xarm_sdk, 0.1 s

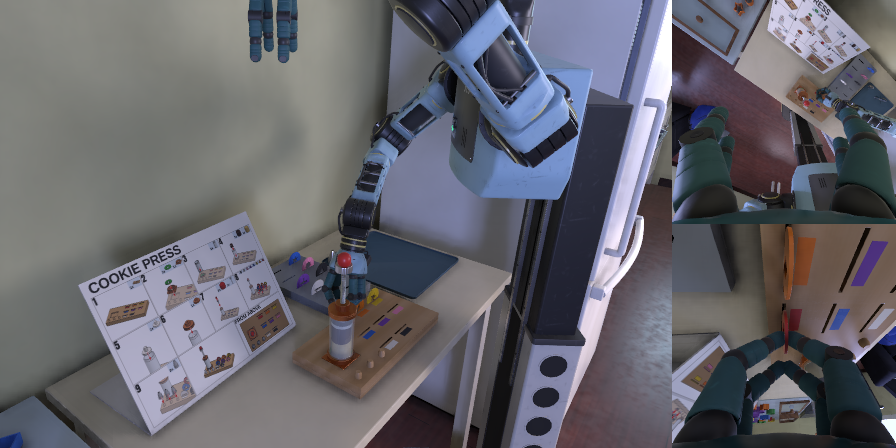R 340 -34 78, 17 38 -91, -84 54 7, 0, tips 19 -4 130, 19 8 131, -19 5 130, -19 -5 130. L 449 194 669, 0 0 -100, 0 -100 0, 112, tips 19 66 131, 19 -66 131, -19 -66 131, -19 66 131. Base. Camera 350 978 745, 1 -91 -41, -100 -2 2
right.set_servo_cartesian([340.2, -34.2, 78.0, 175.7, 23.9, -124.5])
right.set_gripper_position(0)
right.move_thumb(19.0, -4.2, 130.2)
right.move_index(18.6, 8.3, 130.8)
right.move_middle(-18.6, 4.9, 129.7)
right.move_ring(-18.6, -4.8, 129.7)
left.set_servo_cartesian([449.0, 194.2, 668.7, 180.0, 0.1, 0.1])
left.set_gripper_position(850)
left.move_thumb(18.6, 66.1, 131.0)
left.move_index(18.6, -66.1, 131.0)
left.move_middle(-18.6, -66.1, 131.0)
left.move_ring(-18.6, 66.1, 131.0)
base.move(0.0, 0.0, 0.0)

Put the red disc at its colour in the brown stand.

right.set_servo_cartesian([340.0, -34.0, 75.5, 175.7, 23.9, -124.5])
right.move_thumb(19.2, 13.9, 120.1)
right.move_index(18.1, -24.4, 107.5)
right.move_middle(-18.6, -22.5, 110.0)
right.move_ring(-18.6, 22.5, 110.1)
left.set_servo_cartesian([448.8, 194.3, 668.8, 179.9, 0.1, 0.1])
base.move(0.1, 0.0, 0.0)
